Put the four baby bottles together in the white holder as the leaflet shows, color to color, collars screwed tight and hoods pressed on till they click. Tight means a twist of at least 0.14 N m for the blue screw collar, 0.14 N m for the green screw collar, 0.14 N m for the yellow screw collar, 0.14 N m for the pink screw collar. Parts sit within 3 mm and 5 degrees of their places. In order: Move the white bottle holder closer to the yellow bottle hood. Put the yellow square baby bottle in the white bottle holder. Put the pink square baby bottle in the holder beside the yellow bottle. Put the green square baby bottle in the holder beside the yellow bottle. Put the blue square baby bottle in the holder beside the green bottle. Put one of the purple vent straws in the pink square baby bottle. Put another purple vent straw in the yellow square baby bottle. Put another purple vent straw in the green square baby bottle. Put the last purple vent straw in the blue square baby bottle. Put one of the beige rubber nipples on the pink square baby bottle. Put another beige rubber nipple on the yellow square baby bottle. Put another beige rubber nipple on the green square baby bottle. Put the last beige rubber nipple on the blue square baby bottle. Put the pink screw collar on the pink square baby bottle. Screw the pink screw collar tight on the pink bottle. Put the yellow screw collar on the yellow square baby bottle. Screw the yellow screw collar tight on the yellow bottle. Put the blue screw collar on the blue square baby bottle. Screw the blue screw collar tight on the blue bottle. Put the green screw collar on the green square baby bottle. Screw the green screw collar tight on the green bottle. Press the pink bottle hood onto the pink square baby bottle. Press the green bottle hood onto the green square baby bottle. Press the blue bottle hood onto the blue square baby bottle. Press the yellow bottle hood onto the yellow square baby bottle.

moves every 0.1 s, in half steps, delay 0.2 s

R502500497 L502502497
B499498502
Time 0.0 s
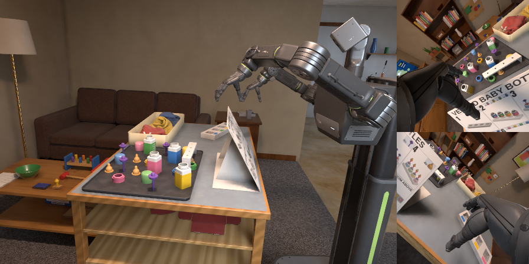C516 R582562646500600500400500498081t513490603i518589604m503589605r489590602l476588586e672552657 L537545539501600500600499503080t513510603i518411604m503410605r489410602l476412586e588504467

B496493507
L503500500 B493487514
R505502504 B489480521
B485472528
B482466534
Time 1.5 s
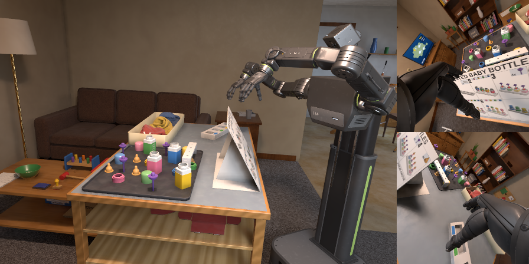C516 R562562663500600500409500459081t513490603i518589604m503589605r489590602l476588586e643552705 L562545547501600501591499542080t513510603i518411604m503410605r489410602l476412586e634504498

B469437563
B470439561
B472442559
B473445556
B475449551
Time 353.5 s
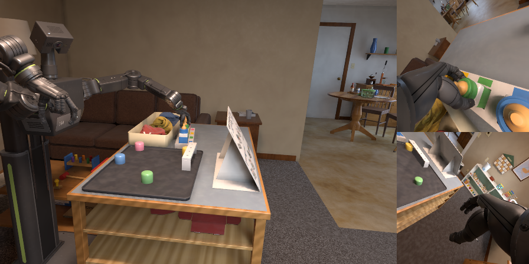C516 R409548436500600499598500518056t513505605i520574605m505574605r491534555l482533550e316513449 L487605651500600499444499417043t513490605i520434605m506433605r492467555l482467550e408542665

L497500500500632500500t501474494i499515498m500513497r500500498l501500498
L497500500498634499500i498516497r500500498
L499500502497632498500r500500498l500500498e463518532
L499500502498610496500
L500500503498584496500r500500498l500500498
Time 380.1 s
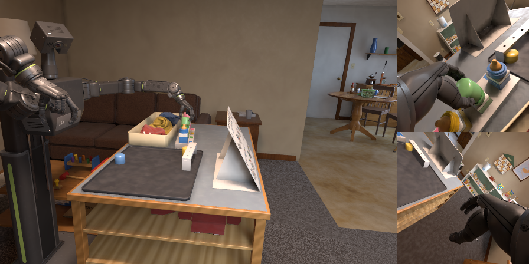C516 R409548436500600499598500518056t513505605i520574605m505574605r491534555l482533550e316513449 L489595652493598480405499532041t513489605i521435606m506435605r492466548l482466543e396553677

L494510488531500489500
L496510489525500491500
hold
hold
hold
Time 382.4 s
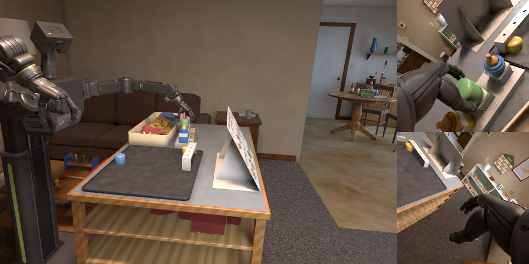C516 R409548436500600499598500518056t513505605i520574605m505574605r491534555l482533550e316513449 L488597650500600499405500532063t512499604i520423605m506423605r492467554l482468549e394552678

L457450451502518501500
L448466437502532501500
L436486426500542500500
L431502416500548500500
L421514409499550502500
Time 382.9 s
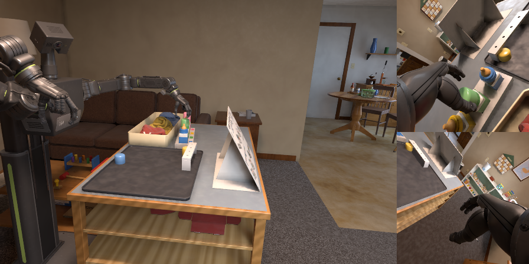C516 R409548436500600499598500518056t513505605i520574605m505574605r491534555l482533550e316513449 L482586643500600500408500539063t512499604i520423605m506423605r492467555l482468550e392548680

L418522404499550502500
L414528401499550502500
L413530400499550502500
L411530399499550502500e504502498
L411530399499548502500e515500491
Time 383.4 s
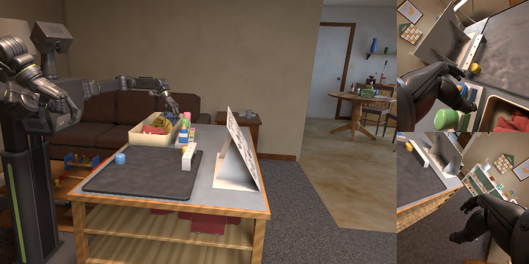C516 R409548436500600499598500518056t513505605i520574605m505574605r491534555l482533550e316513449 L467588624500600501427500568063t512499604i520423605m506423605r492467555l482468550e389550682

L411530399499550502500e519498489
L413530397499550502500
L414528398499550502500
L414528398499550502500
L413530400499548502500
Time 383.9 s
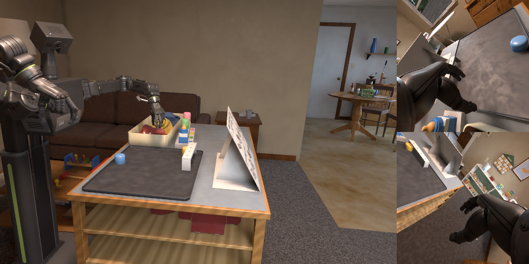C516 R409548436500600499598500518056t513505605i520574605m505574605r491534555l482533550e316513449 L447595601500600501458499591063t512499604i520423605m506423605r492467555l482468550e393550679

L412530402499548502500
L412530402499550502500e560500448
L412530402499550502500
L414530401499550502500
L418530404499546502500
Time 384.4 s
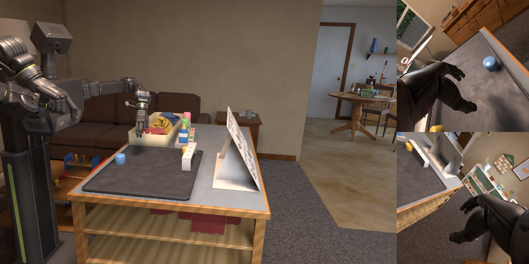C516 R409548436500600499598500518056t513505605i520574605m505574605r491534555l482533550e316513449 L430600581500600501491499600063t512499604i520423605m506423605r492467555l482468550e404551671

L429534418499540502500
L443536433497532500500
L462536458497520500500
L479532479
L489524494
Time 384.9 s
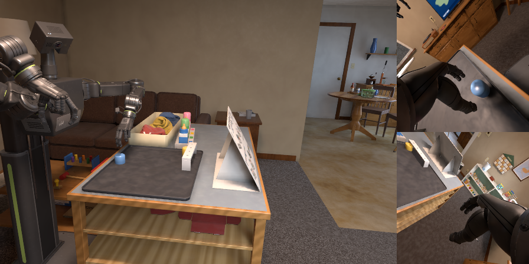C516 R409548436500600499598500518056t513505605i520574605m505574605r491534555l482533550e316513449 L417606564500600502519498598063t512499604i520423605m506423605r492467555l482468550e414554659

hold
L499506502500500500500
hold
hold
L499502502
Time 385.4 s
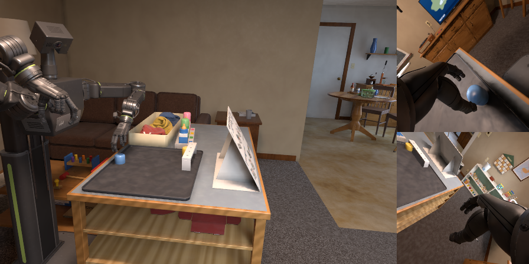C516 R409548436500600499598500518056t513505605i520574605m505574605r491534555l482533550e316513449 L414610561500600501523499597063t512499604i520423605m506423605r492467555l482468550e416556656

hold
hold
L499502504
hold
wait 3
L497514500
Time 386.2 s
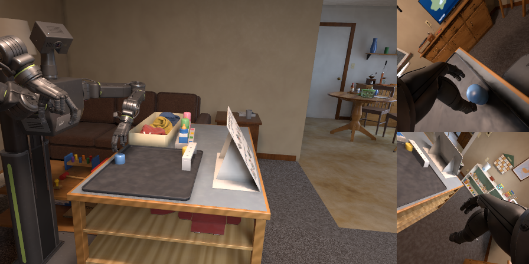C516 R409548436500600499598500518056t513505605i520574605m505574605r491534555l482533550e316513449 L414610561500600501523499597063t512499604i520423605m506423605r492467555l482468550e416556656

L497528500
L499540502
L499546502498502499500e502514494
L499546502
L497546500
L497536500500500500500
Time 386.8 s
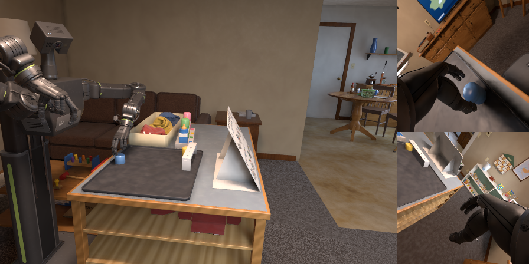C516 R409548436500600499598500518056t513505605i520574605m505574605r491534555l482533550e316513449 L414615561500600501523499597063t512499604i520423605m506423605r492467555l482468550e416559656

L497528500t500497500i499503500m500503500
Lt500491500i499509500m500508500
L498510503t500488500i500512500m500512500
Lt500488500i500512500m500512500
Lt500499500i500501500m500501500
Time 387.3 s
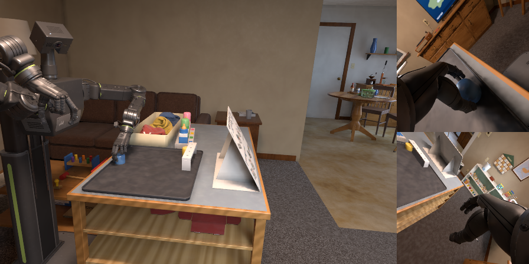C516 R409548436500600499598500518056t513505605i520574605m505574605r491534555l482533550e316513449 L414622561500600501523499597056t512495604i520427605m506426605r492467555l482468550e416562655

Lt501490499i499503500m500503499r500499499l500499499
Lt502480497i499507499m499507498r500500497l501500498
Lt502476495i499511498m499511497l501500498
Lr500500498l501500498
L499494502t501476495i499514498m500514497r500500498l500500498
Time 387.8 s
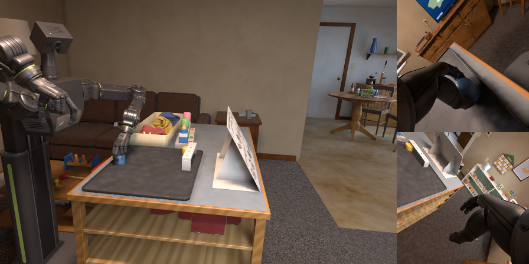C516 R409548436500600499598500518056t513505605i520574605m505574605r491534555l482533550e316513449 L414623561500600501524499597042t513488604i520433606m505433605r492466554l482467549e416562655

L502476504r500500498l500500498
L512456514500498500500r500500498l500500498
L528440529500492500500t501475494r500500498
L549434548500486500500r500500498l500499498
L568436565500480500500
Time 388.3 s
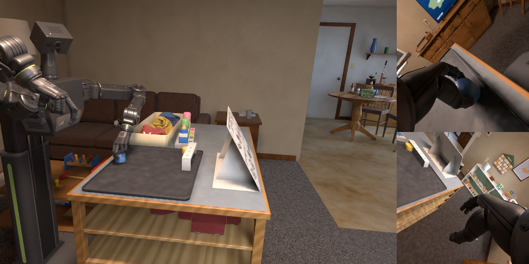C516 R409548436500600499598500518056t513505605i520574605m505574605r491534555l482533550e316513449 L415619562500600501523499597041t513488605i520434605m505434605r492467551l482467546e416560656

L581442578500476500500
L589450584500474500500t501475494r499499499l500499499e456476554
L594454588500472500500e456474544
L596458589500472500500
L596458589500474500500
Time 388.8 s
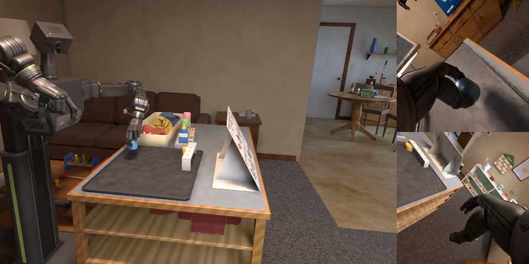C516 R409548436500600499598500518056t513505605i520574605m505574605r491534555l482533550e316513449 L431606576500600501508499600041t513488605i520434605m505434605r492466548l482466544e406554668

L596458589500474500500r500499499
L596458589501474498500
L596460589501474498500
L594460588501472498500
L594460588501472498500
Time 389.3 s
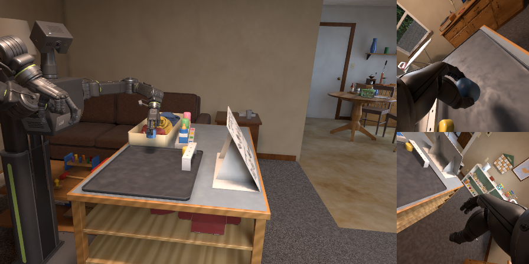C516 R409548436500600499598500518056t513505605i520574605m505574605r491534555l482533550e316513449 L449597592499600500491500600041t512488605i520435605m505434606r491465547l482465543e402552673

L595458586501474498500e506480492
L595458586501474498500
L592460584501474498500
L588464583501474498500
L581476575501476498500
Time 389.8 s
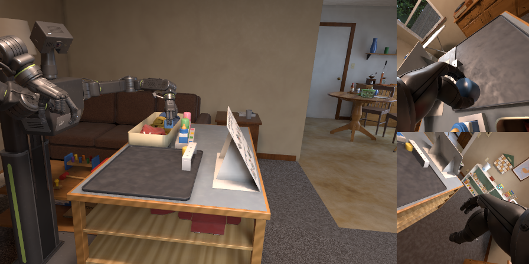C516 R409548436500600499598500518056t513505605i520574605m505574605r491534555l482533550e316513449 L469589611499600500472500596041t512488605i520435605m505434606r491465547l482465543e402550672

L568492565501478498500
L550508546503484500500
L529518528
L513520513
L502516504
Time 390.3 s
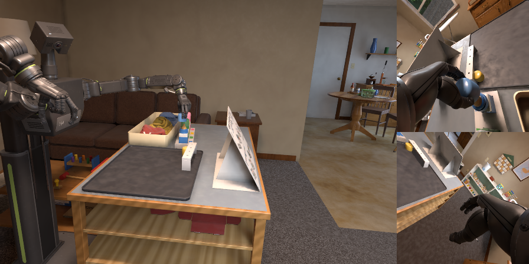C516 R409548436500600499598500518056t513505605i520574605m505574605r491534555l482533550e316513449 L486584626499600500456500590041t512488605i520435605m505434606r491465547l482465543e407549667

hold
hold
hold
L500502500
hold
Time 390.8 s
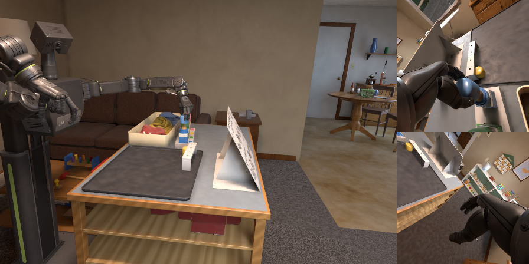C516 R409548436500600499598500518056t513505605i520574605m505574605r491534555l482533550e316513449 L487587627499600501455499589041t512488605i520435605m505434606r491465547l482465543e408549667

hold
L490518500504500488500
L486534499510500477500
L481544498513500470500
L482542497513500470500e463506535
L487534497510500477500e474504523
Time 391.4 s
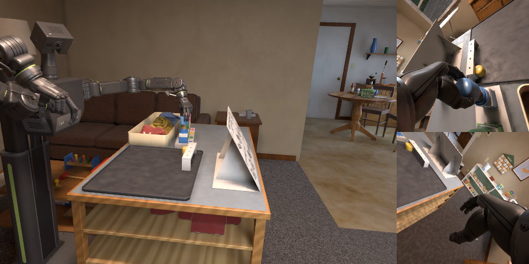C516 R409548436500600499598500518056t513505605i520574605m505574605r491534555l482533550e316513449 L487589627504600503455499589041t512488605i520435605m505434606r491465547l482465543e406550669

L494524498e490502510
L500516500500502497500
L505510504496502505500
L508508506491500518500
L510508507485500529500
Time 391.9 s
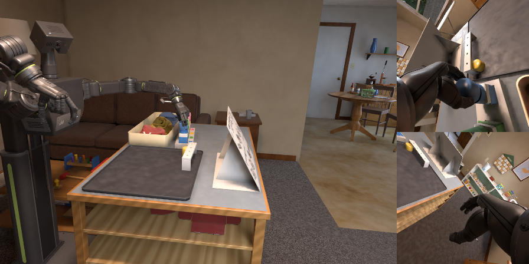C516 R409548436500600499598500518056t513505605i520574605m505574605r491534555l482533550e316513449 L485595627518598509455500589041t512488605i520435605m505434606r491465547l482465543e401552674

L508510506485500529500
L506510502489500521500
L502508501493500512500
hold
hold
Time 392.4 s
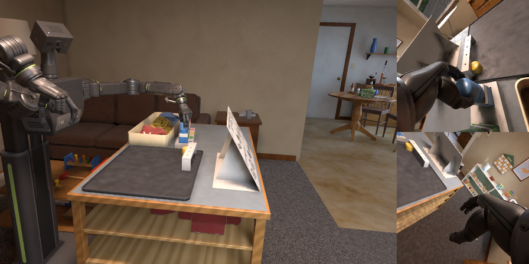C516 R409548436500600499598500518056t513505605i520574605m505574605r491534555l482533550e316513449 L487597627502600501455500589041t512488605i520435605m505434606r491465547l482465543e406553668

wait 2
Lt500487498i499506499m500507498
Lt500499500i500500501m500501500
Lt500501500i500499500m500499500
Lt500501500i500498500m500498500
Lt500501500i500498499m500498500
Lt500502500i500497500m500497500
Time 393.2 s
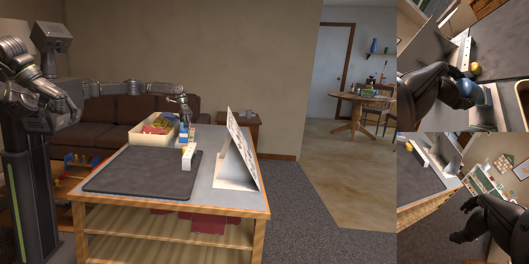C516 R409548436500600499598500518056t513505605i520574605m505574605r491534555l482533550e316513449 L487597627500600500455500589044t512490605i520434606m505433606r491465547l482465543e407554668

Lt500508500i500492500m500492500r500501503l500500501
Lt500508500i500491500m500492500l500501504
Lr500502504
Lr500500505l500501502
Ll500500501
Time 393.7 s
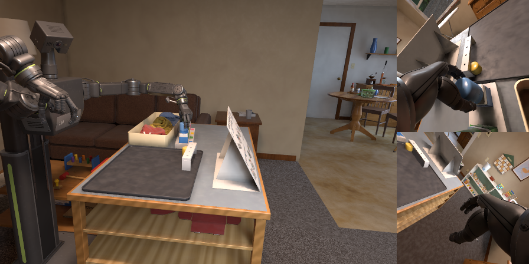C516 R409548436500600499598500518056t513505605i520574605m505574605r491534555l482533550e316513449 L487598627500600500455500589062t512498605i520424605m505424606r492466551l482466546e407554668

Lr500499503l500500501
L497492500t501500500r500500502
L497474500l500500501
L498448496l500500501
L497426490l500500501e506460492
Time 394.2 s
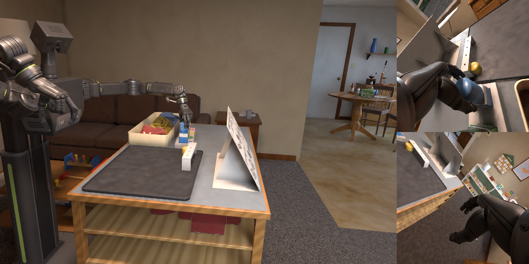C516 R409548436500600499598500518056t513505605i520574605m505574605r491534555l482533550e316513449 L487597627500600500455500589063t512499605i520423605m505423606r492466555l482466548e407554668

L496420479l501501502e505460491
L494432472
L493452467503504492500
L491474465507510478500
L491492463511514466500
